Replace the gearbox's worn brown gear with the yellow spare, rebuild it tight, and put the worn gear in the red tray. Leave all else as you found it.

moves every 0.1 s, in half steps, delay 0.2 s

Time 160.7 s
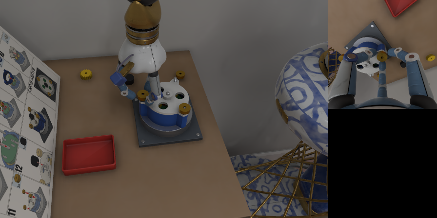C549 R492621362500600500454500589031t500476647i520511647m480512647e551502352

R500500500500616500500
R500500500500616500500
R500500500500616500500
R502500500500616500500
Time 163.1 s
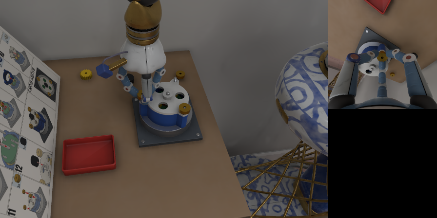C549 R492621362500600500468500595019t500482646i515509646m484508646e551502349

R500496500500384500500
R500496500500386500500
R500498500500386500500
R500498500500386500500
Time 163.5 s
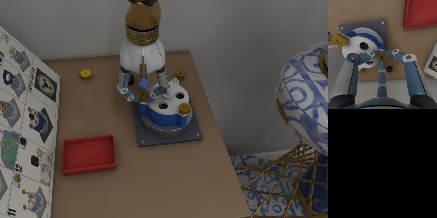C549 R492621362500600500410500545019t500482646i515509646m484508646e551501356

R500496500500384498500
R500498500500384498500
R500498500500384500500
R500496502500386500500
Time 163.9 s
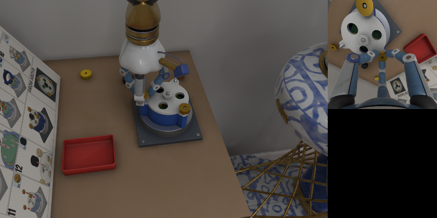C549 R492621362500600500414501449019t500482646i515509646m484508646e550500364

R500498502500386500500
R500498500500386500500
R502498500502386500500
R500498500502384500500
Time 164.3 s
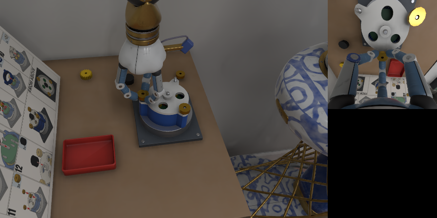C549 R492621362500600500485500401019t500482646i515509646m485509646e550500372

R500498502500384498500
R500498502500386498500
R502498500500386500500
R502500500500386500500
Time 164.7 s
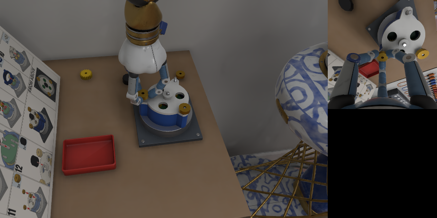C549 R492620362500600500568500427019t500482646i515509646m485509646e550502380

R500500502500386498500
R500500502500392498500
R500500502500434500500
R500500500
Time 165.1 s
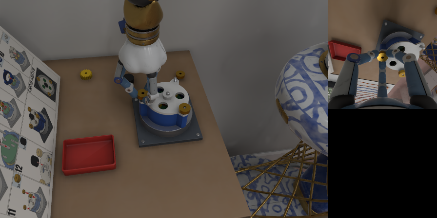C549 R492620362500600500600500506019t500482646i515509646m485509646e549505388

R500500500500498500500
Rt500508497i488492494m512496495
Rt500506498i490494495m510497496
hold
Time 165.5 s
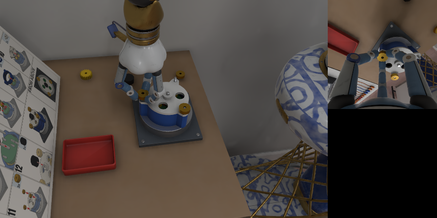C549 R492620362500600500597500525019t500482646i515509646m485509646e549506391

R500498500t500507497
R500490500m509496496
R498480502500504500500
R495472505500528500500
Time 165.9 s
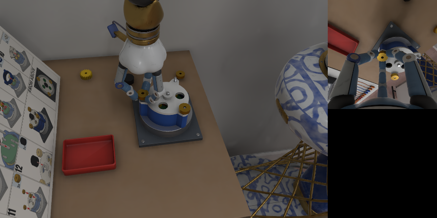C549 R492620362500600500597500525020t500482646i516509646m485509646e549506391

R487470508500554500500
R474480515500580500500
R463492521500598500500t500509496i488493493m511495494
R459504523500604502500t500510496i486492493m513494494
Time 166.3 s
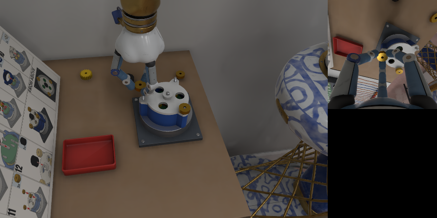C549 R491615363500600500600500504020t500482646i516509646m485509646e551503390

R459510523500606502500i486492492
R461516523500606502500
R463522521500606502500
R467526518500606502500
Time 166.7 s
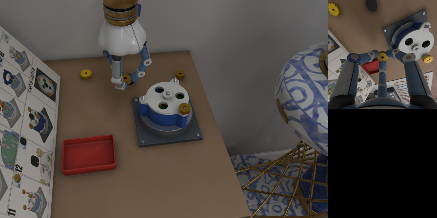C549 R481615368500600500565500424019t500482646i516509646m485509646e547505385

R471530517500606500500
R474534517500606502500
R476536514500606502500
R482540511500604502500
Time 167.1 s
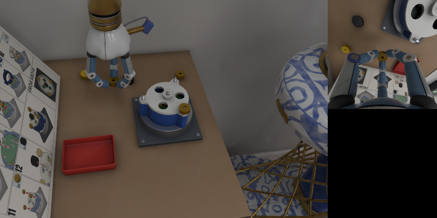C549 R474622373501600500489500401019t500482646i516509646m485509646e541511380

R487544508500604502500
R492544503500606502500
R496544503500602500500
R498538502500578500500
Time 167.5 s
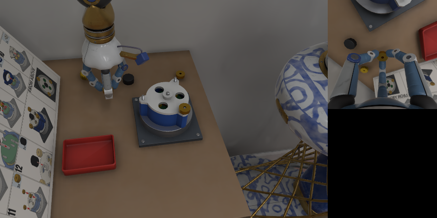C549 R470632375500600500420500440019t500482646i516509646m485509646e536518375

R500530500500552502500
R502522500500526502500
R502518500500508500500
Rt500508496i487493493m510495495
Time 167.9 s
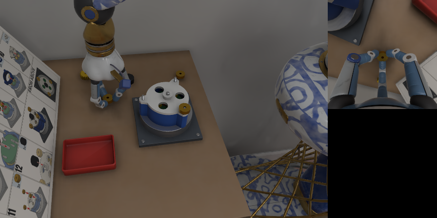C549 R470640375500600500401500489019t500482646i516509646m485509646e533523370

Rt500505498i492496496m506497497
Rt500502499i497498499m502499499
R500500500t500499500i501500500m500501500
Rt500499500i501500500m499501500
